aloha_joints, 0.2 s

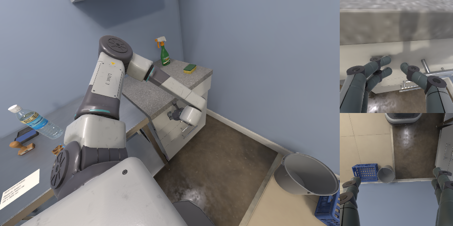R joints 145 32 -98 98 126 -99 -24, 555 -107 1151, 0 0 -100, 0 100 0, 126, tips 0 -75 146, 12 74 147, -12 74 147. L joints -44 129 25 117 -126 91 58, 469 498 789, 17 81 -57, 98 -19 3, 15, tips 0 16 145, 12 -18 147, -12 -15 147. Torso joints 157. Camera 184 73 1321, 36 60 -72, 73 -66 -18
[-0.767, 2.254, 0.440, 2.037, -2.195, 1.593, 1.021, 0.12, 0.000, 0.016, 0.145, 0.012, -0.018, 0.147, -0.012, -0.015, 0.147, 2.524, 0.561, -1.704, 1.707, 2.200, -1.734, -0.412, 1.00, 0.000, -0.075, 0.146, 0.012, 0.074, 0.147, -0.012, 0.074, 0.147, 0.157]

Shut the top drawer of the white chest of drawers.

[-0.754, 2.240, 0.425, 2.032, -2.206, 1.582, 1.007, 0.13, 0.000, 0.016, 0.146, 0.012, -0.019, 0.148, -0.012, -0.015, 0.147, 2.524, 0.559, -1.704, 1.706, 2.200, -1.734, -0.412, 1.00, 0.000, -0.075, 0.146, 0.012, 0.074, 0.147, -0.012, 0.074, 0.147, 0.157]
